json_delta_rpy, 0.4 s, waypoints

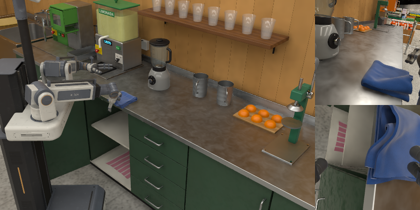R 392 236 949, -5 66 -75, 46 68 57, 108, tips 0 -63 146, 12 62 147, -12 62 147. L 308 523 1069, 90 -42 5, -43 -90 9, 126, tips 0 76 146, 12 -74 147, -12 -74 147. Camera 628 -1809 2073, 2 87 -49, 100 -2 1

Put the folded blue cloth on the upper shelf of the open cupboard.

{"right": {"position": {"x": 17.6, "y": -16.8, "z": -5.1}, "rotation": {"roll": 6.4, "pitch": -13.0, "yaw": 15.3}, "grip": 0.65, "thumb": {"thumb_x": 0.0, "thumb_y": 10.3, "thumb_z": -0.4}, "index": {"index_x": 0.0, "index_y": -19.3, "index_z": -0.5}, "middle": {"middle_x": 0.0, "middle_y": -17.8, "middle_z": -0.5}}, "left": {"position": {"x": 0.6, "y": 0.2, "z": -0.4}, "rotation": {"roll": 0.0, "pitch": 0.5, "yaw": -0.7}, "thumb": {"thumb_x": 0.0, "thumb_y": 0.1, "thumb_z": -0.3}, "index": {"index_x": 0.0, "index_y": -0.4, "index_z": -0.1}, "middle": {"middle_x": 0.0, "middle_y": 0.5, "middle_z": -0.1}}}
